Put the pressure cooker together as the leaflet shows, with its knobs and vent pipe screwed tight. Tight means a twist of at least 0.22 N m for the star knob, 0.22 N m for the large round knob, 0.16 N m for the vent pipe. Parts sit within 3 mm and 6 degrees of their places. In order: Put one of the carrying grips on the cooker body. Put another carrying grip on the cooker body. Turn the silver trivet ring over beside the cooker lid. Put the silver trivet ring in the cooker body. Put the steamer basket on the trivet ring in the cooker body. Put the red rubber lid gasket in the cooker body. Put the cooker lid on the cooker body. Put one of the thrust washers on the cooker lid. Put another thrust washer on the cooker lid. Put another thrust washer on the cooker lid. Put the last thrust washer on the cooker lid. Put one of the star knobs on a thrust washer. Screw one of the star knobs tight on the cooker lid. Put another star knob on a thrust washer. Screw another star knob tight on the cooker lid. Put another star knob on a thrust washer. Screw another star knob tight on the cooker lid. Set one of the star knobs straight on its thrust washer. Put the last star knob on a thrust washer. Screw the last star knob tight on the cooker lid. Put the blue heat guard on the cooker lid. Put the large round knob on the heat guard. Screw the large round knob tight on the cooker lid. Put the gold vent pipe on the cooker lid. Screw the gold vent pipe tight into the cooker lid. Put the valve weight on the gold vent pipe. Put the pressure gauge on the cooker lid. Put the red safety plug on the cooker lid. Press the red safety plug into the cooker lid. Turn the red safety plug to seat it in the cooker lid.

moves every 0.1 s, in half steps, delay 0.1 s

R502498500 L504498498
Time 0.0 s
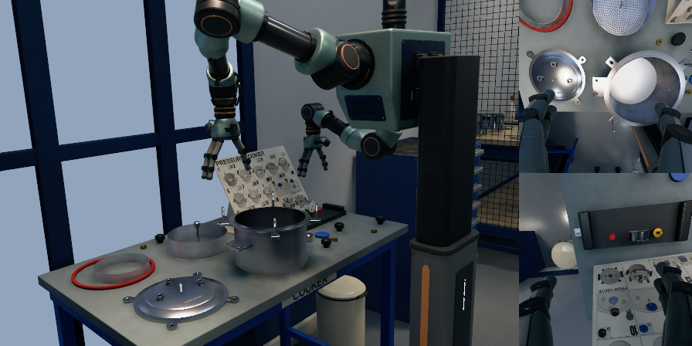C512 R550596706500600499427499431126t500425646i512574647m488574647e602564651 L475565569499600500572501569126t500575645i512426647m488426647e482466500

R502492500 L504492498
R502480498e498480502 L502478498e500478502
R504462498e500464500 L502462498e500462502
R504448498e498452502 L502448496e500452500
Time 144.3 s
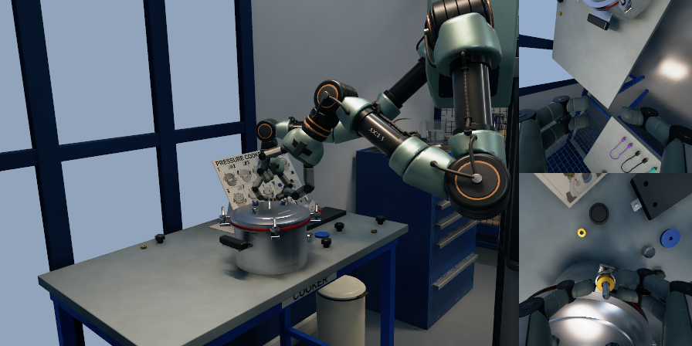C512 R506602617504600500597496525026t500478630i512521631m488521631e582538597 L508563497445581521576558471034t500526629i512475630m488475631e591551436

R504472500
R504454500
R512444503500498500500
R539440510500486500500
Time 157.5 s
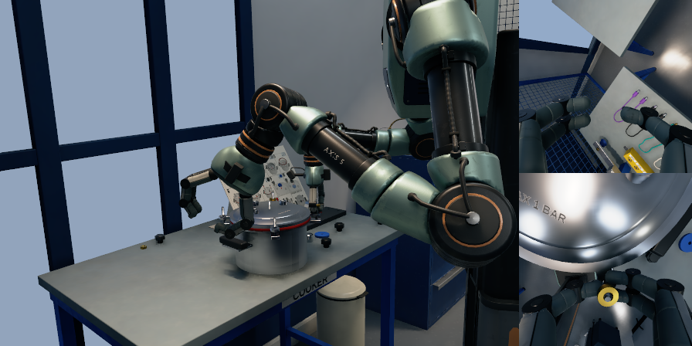C512 R538603578501600502526498597003t500488628i512508630m488509630e616550578 L476563438443581513579558482034t500526629i512475630m488475631e566551389

Rt500504501i500496501m500496501
Rt500505501m500496501
Rt500500499i500500499m500500499
Rt500499499i500501499m500501499
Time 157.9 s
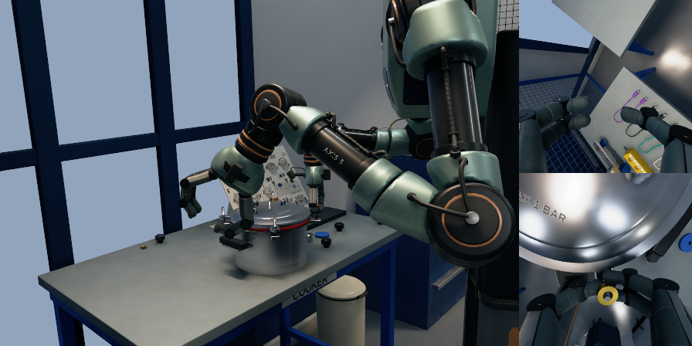C512 R539603578501600502526498597000t500491630i512505631m488506631e616550578 L476562438443581513579558482034t500526629i512475630m488475631e566551389

Rt500499500i500501500m500501500
R502498500t500498500i500502500m500502500
Rt500497500i500504500m500503500
Rt500495500i500505500m500505500
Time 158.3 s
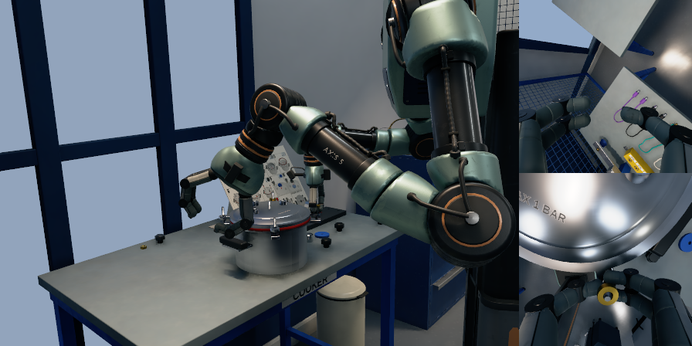C512 R539603578501600502526498597001t500489630i512506630m488508631e616550578 L476562438443581513579558482034t500526629i512475630m488475631e566551389

Rt500492500i500510500m500509500
Rt500488501i500514500m500513500
hold
Rt500495500m500506500
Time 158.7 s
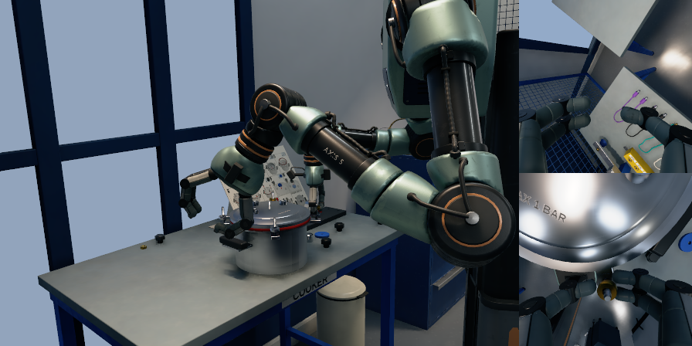C512 R539603578501600502526498597023t500479630i512518630m488519631e616550578 L476563438443581513579558482034t500526629i512475630m488475631e566551389

Rt500499500i500503501
Rt500501499
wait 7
R502500500
hold
hold
hold
Rt500497500i500502500m500503500
hold
hold
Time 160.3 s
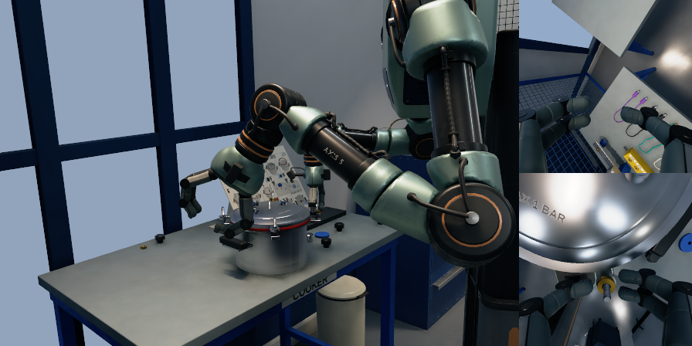C512 R539603578501600502526498597030t500476629i512523631m488523631e616550578 L476563438443581513579558482034t500526629i512475630m488475631e566551389

hold
R502488500 L499504492500498498500
R500468500 L492514479502496496500
R490444499500494502500 L483528462503494490500
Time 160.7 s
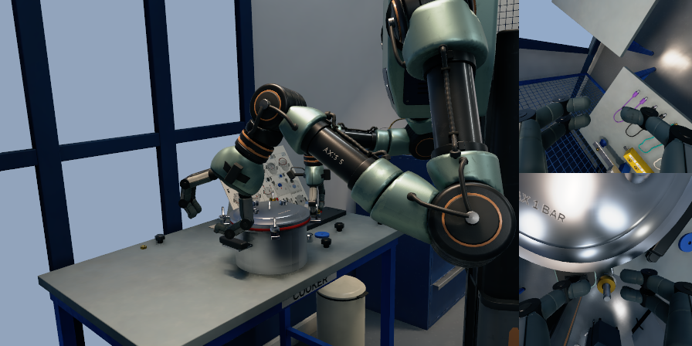C512 R539602579501600502526498597034t500474629i512525631m488525631e616550579 L476563437443581513579558482034t500526629i512475630m488475631e566551388

R470424495501482506500 L475544444506488482500
R459424492503468512500 L466552431506480476500
R459440492506454519500 L461556424507474470500
R462452495508442521500 L460558426507470466500
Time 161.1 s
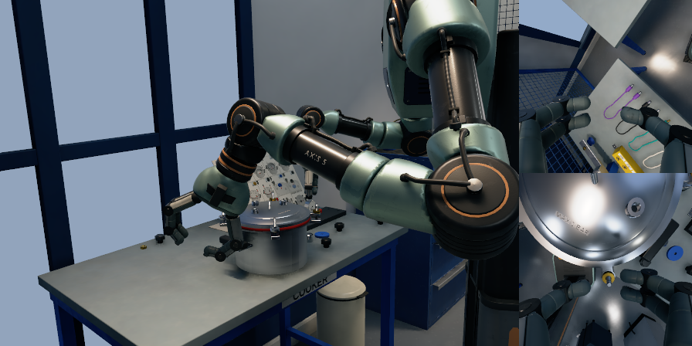C512 R533589578496600503514498599034t500474629i512525631m488525631e611548584 L470572427452587511587549491034t500526629i512475630m488475631e560540374

R468462495512438521500 L464556431505470464500
R472468496514440521500 L466554435503468464500
R474470496516442522500 L464554433499468466500
R472470496518440520500 L462558430497468468500
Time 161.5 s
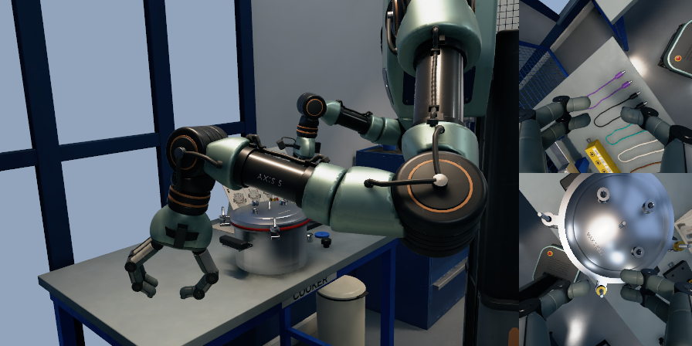C512 R526580577479598506473489596034t500474629i512525631m488525631e611547587 L462584411474596507596525513034t500526629i512475630m488475631e549540376

R472472496522440520500 L464560429497470470500
R474472496524444518500 L470556433496476478500
R474470494526444518500 L477548442495484484500
R472470494530444519500 L484538452497490490500
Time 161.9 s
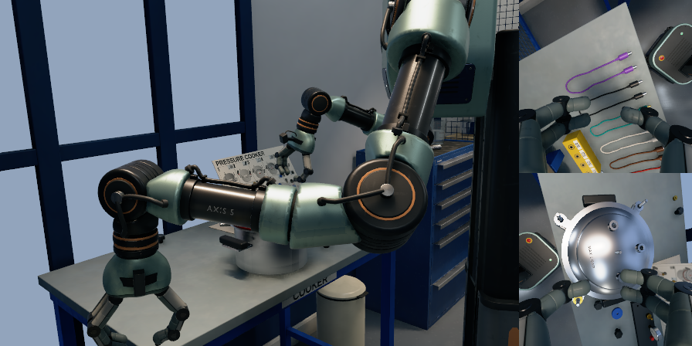C512 R519575577463593508439469573034t500474629i512525631m488525631e613546588 L455597397495600502594504533034t500526629i512475630m488475631e537542386

R470468493532446519500 L491526467498494496500
R468468495531452517500 L496514480
R466466495527458514500 L499504492498500502500
R466468495521470510500
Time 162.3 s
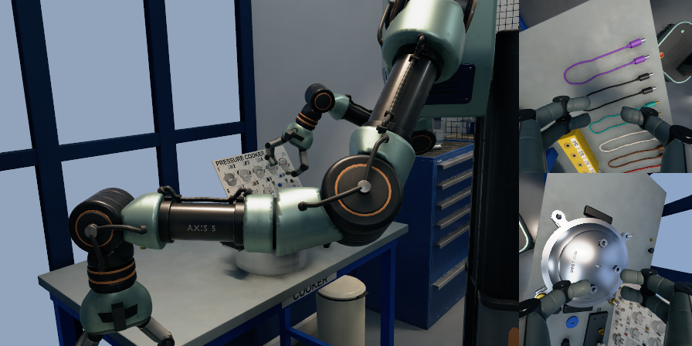C512 R512568576448585510422448536034t500474629i512525631m488525631e613548584 L452603389500600501592500538034t500526629i512475630m488475631e531541388

R468474495514484505500
R478482496506492503500
R492492497
hold
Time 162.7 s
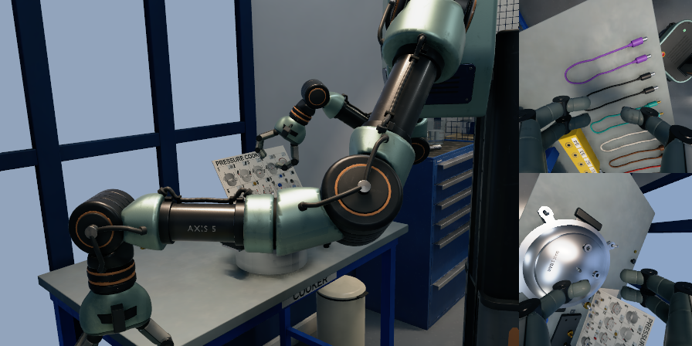C512 R505563575443581511421441518034t500474629i512525631m488525631e606553577 L452603389499600501593500538034t500526629i512475630m488475631e531541389

hold
hold
hold
hold
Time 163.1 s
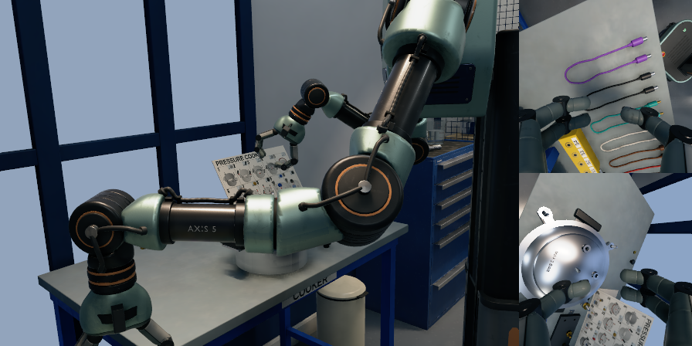C512 R505563575442581511421441518034t500474629i512525631m488525631e606553577 L452603389499600500593500538034t500526629i512475630m488475631e531541389

R502498502 L500498500
R502498502 L500498500
hold
hold
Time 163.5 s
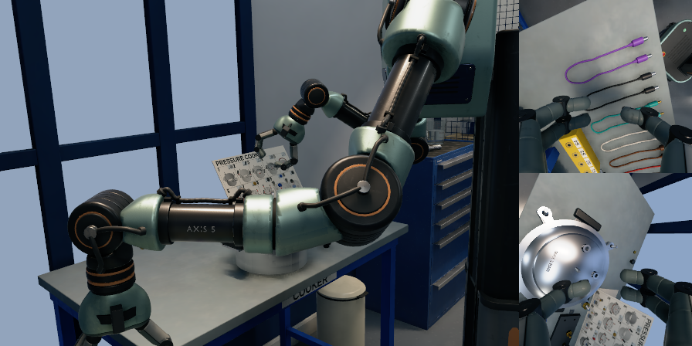C512 R504563575442581511421441518034t500474629i512525631m488525631e606553578 L451603389499600501593500538034t500526629i512475630m488475631e531541389

B502499498
B506497491
B513494480
B520491469
